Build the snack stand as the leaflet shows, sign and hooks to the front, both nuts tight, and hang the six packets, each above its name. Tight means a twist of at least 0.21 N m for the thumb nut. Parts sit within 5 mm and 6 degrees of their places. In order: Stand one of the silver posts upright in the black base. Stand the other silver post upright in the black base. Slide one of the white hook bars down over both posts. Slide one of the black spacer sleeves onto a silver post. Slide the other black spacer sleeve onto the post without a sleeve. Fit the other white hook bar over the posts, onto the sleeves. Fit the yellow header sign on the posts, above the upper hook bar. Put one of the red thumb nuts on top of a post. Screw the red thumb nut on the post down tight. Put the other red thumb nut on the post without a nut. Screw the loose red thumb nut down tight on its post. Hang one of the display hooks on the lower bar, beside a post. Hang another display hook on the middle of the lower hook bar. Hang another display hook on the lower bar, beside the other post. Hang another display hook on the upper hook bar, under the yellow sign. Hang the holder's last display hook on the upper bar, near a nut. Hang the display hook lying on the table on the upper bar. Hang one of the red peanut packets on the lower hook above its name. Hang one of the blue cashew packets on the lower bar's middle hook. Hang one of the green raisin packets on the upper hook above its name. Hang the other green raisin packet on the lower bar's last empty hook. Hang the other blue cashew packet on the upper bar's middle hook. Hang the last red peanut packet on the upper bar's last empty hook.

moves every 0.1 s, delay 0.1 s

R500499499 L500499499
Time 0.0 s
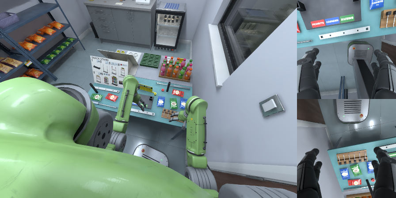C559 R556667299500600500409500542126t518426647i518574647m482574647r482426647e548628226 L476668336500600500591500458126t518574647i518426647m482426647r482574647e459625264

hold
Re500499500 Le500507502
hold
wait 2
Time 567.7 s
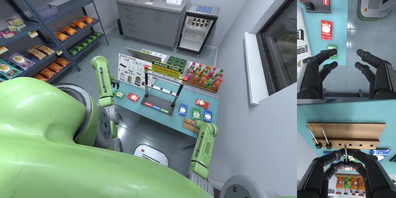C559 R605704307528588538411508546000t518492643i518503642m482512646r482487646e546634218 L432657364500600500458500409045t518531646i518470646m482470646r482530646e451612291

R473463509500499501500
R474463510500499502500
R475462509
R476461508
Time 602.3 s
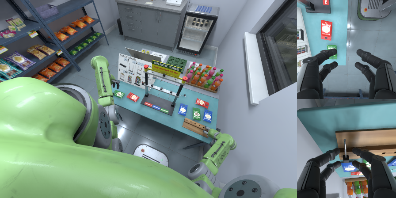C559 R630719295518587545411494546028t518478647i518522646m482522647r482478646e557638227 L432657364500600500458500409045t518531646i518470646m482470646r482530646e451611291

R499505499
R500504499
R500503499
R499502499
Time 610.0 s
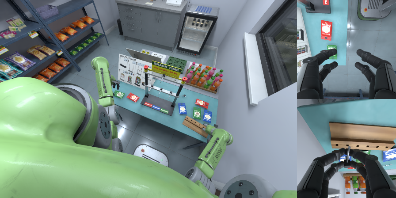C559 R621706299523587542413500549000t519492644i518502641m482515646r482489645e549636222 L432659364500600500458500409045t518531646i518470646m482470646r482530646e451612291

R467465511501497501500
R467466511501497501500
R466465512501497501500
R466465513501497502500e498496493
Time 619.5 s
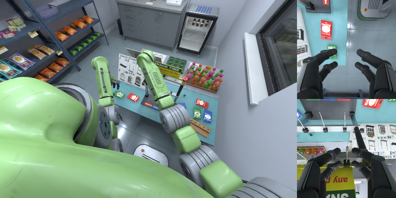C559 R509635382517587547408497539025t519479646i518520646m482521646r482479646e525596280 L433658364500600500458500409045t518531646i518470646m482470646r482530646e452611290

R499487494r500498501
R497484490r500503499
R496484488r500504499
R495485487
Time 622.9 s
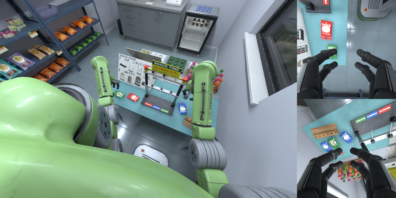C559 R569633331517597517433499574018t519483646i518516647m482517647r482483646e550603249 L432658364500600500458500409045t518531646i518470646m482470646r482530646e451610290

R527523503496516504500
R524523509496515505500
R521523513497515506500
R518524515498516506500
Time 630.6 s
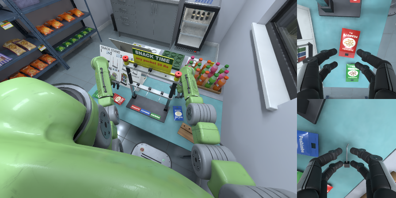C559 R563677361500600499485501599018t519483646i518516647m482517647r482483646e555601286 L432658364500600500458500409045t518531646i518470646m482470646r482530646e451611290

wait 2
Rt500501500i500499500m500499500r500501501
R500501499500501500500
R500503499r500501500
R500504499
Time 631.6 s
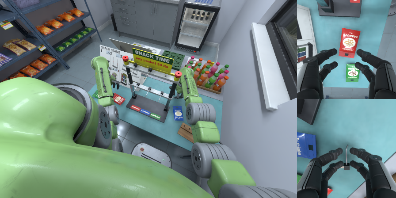C559 R563680362500600499486501599016t519484646i518516647m482516647r482484646e555601287 L432658364500600500458500409045t518531646i518470646m482470646r482530646e451611290

R501506498500501500500
R501505499
R500506498
R499506498
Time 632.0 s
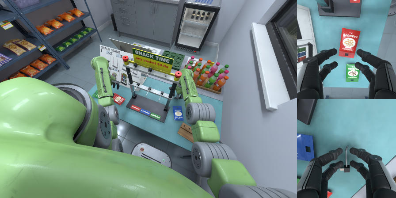C559 R563683362500600499488501599016t519484646i518516647m482516647r482484646e555602287 L432658364500600500458500409045t518531646i518470646m482470646r482530646e451611290

R500505499
R500504499
R500503498
R500503498
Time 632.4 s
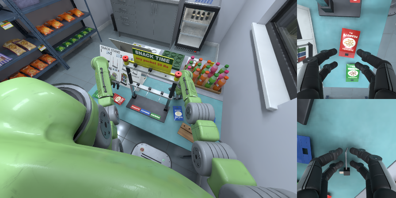C559 R563685362500600499487501599016t519484646i518516647m482516647r482484646e555602287 L432658364500600500458500409045t518531646i518470646m482470646r482530646e451611290

R501503498
Ri500501500
R500499499m500501500
R501499498
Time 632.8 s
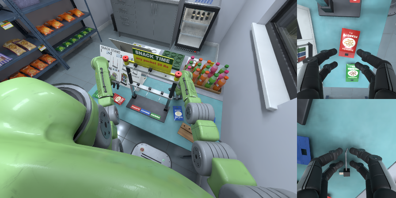C559 R563686362500600500487500599015t519484646i518515646m482515646r482484646e555603288 L432658364500600500458500409045t518531646i518470646m482470646r482530646e452611290

Rm500501500
hold
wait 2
Rt500501500i500499500m500499500r500501500
R501499498t500505500i500495500m500495500r500504500
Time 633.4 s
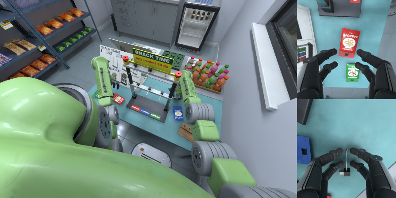C559 R563686362500600499487500599016t519484646i518516647m482516646r482484646e555603287 L432658364500600500458500409045t518531646i518470646m482470646r482530646e451611290

R502499498
Rt500505500i500495500m500495500r500504500
Rt500505500i500495500m500495500r500505500
Rt500505500i500495500m500495500
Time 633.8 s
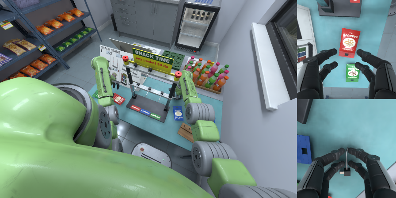C559 R563686362500600499487501599005t519490646i518511647m482511647r482488646e555603287 L432658364500600500458500409045t518531646i518470646m482470646r482530646e451611290

Rt500505500i500495500m500495500r500505500
R501500498t500499500i500500499m500499500r500505500
R501501498t500505498i500493497m500493497r500506497
Rt500510495i500486493m500486493r500513493
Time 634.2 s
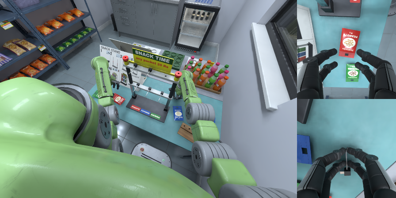C559 R563685362500600500487500599002t519491647i518510647m482509647r482492647e555603287 L432658364500600500458500409045t518531646i518470646m482470646r482530646e451611290

Rt500515493i500479490m500479489r500518490
hold
Ri500482491
hold
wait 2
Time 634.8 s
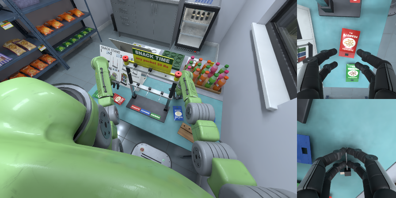C559 R563686362500600499487501599000t519493646i518507646m482507646r482493646e555603288 L432658364500600500458500409045t518531646i518470646m482470646r482530646e451611290

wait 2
R500498499t499516492i500479489m500477488r500521489
R499497499t499521488i500472483m500471482r500527483e500503499
R500494499t499522487i500471482m500470481r500528482e500504498
R500492498e500504497
R501490498r500528483e500501498
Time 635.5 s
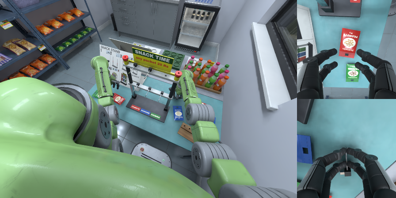C559 R563684362500600499487500599000t519494646i518507646m482507646r482493645e555603287 L432658364500600500458500409045t518531646i518470646m482470646r482530646e451610290

R500491498
R500491499
R500491499
R500492498
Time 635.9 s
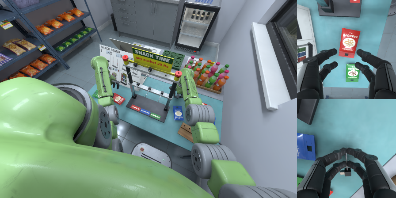C559 R563680362500600500487500599000t519494646i518507646m482507646r482493645e555603286 L432658364500600500458500409045t518531646i518470646m482470646r482530646e451610290

R500494498
R500495498
hold
hold
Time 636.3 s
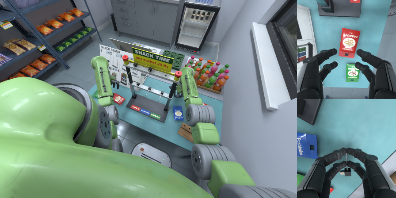C559 R563678361500600500487500599000t519494646i518507646m482507646r482493645e555603285 L432658364500600500458500409045t518531646i518470646m482470646r482530646e451610290

R500498499
hold
hold
hold
R507494494502499502500
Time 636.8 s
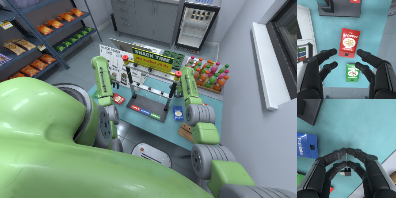C559 R563678361500600499487501599000t519494646i518507646m482507646r482493645e555602285 L432658364500600500458500409045t518531646i518470646m482470646r482530646e451610290

R514487490504498503500
R522479485506497504500m500469480
R526473483507496505500
R526472480507495506500
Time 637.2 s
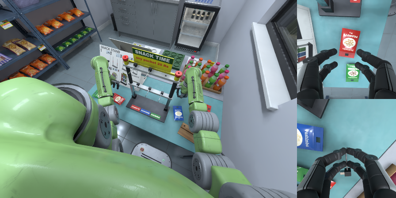C559 R569671357495600506484493599000t519494646i518507646m482507646r482493645e557605278 L432658364500600500458500409045t518531646i518470646m482470646r482530646e451610290

R523472480507495506500
R517472481508495507500
R510471482509494508500
R503470481510493509500e506505476 Le500499501
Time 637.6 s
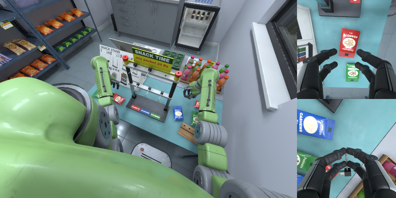C559 R577659350486597518478479595000t519494646i518507646m482507646r482493645e562607267 L432658364500600500458500409045t518531646i518470646m482470646r482530646e451610290

R499470480511493510500
R498470479512492510500
R498471478512492510500
R497470479512492511500
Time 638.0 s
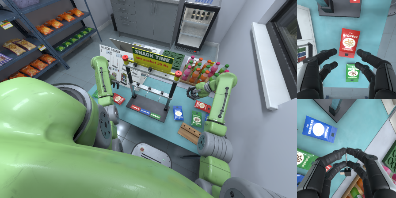C559 R576646342471590533473460587000t519494646i518507646m482507646r482493645e563609255 L432657364500600500458500409045t518531646i518470646m482470646r482530646e451610290

R497470479512492511500
R498469479512492511500r501527484
R498468479512492511500
R495469480512492511500
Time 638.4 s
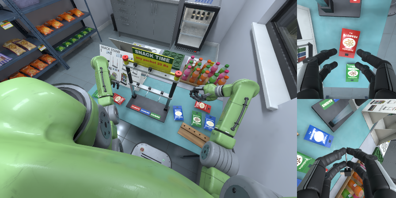C559 R574633334455578544471440575000t519494646i518507646m482507646r482493645e563609245 L432657364500600500458500409045t518531646i518470646m482470646r482530646e451610290

R492471479512492510500
R489471477512492510500
R486470475512492511500
R485470475512492511500
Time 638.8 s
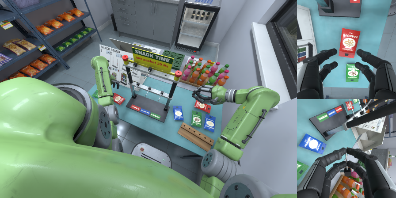C559 R570620326441562552473424559000t519494646i518507646m482507646r482493645e561607238 L432657364500600500458500409045t518531646i518470646m482470646r482530646e451610290

R485470477512492511500
R484471478512491511500
R482473478513491511500
R481473478513492510500
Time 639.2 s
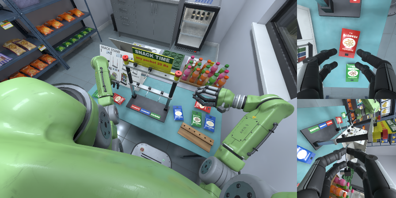C559 R562607317427543554479412541000t519494646i518507646m482507646r482493645e559609232 L432657364500600500458500409045t518531646i518470646m482470646r482530646e451610291

R480472478512492510500
R478473481511492510500
R477476486511492510500
R500500499500500500500
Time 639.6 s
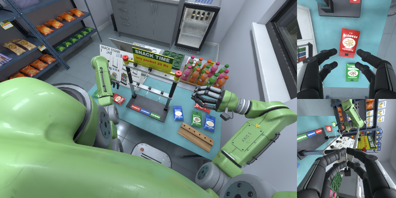C559 R555597310420528553485405526000t519494646i518507646m482507646r482493645e555610227 L432657364500600500458500409045t518531646i518470646m482470646r482530646e451610291

hold
hold
R500500498500499501500 L500499499
hold
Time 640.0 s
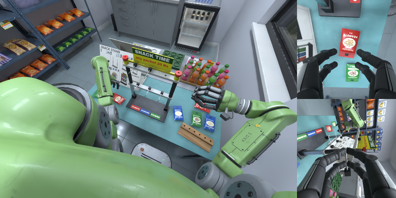C559 R555596310420528553484405526000t519494646i518507646m482507646r482493645e555610227 L432657364500600500458500409045t518531646i518470646m482470646r482530646e451610290

R500500499
R500500499500500500500 L500500500
hold
hold
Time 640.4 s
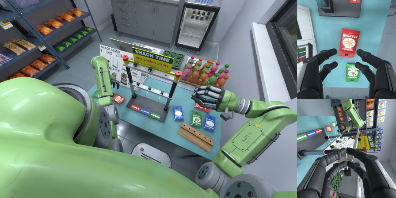C559 R555596310420528553484405526000t519494646i518507646m482507646r482493645e555610227 L432657364500600500458500409045t518531646i518470646m482470646r482530646e451610291

R500500499
R501500500 B498500500
R502499502 B496500500
R503499503 B494500500
R503499504 B493501500
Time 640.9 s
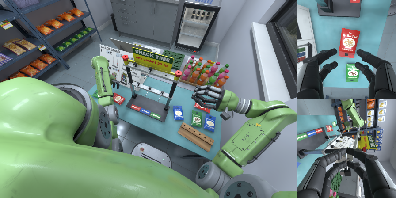C559 R556596311420528553484405526000t519494646i518507646m482507646r482493645e555610227 L432658364500600500458500409045t518531646i518470646m482470646r482530646e451610290

R504499506 B491501500
R505500508 B489501500
R505500509 B488501500
R506499509 B487501500
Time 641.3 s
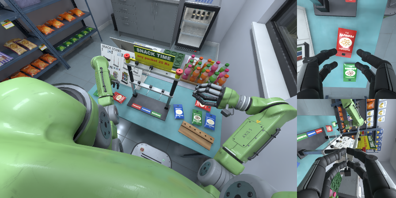C559 R557596314420528553484405526000t519494646i518507646m482507646r482493645e558610230 L432658364500600500458500409045t518531646i518470646m482470646r482530646e451610290

R506499511 B486501500
R507499512 B485501500
R508500512i501471483m501469480r501527485 B485501500
R508500512 B484501500
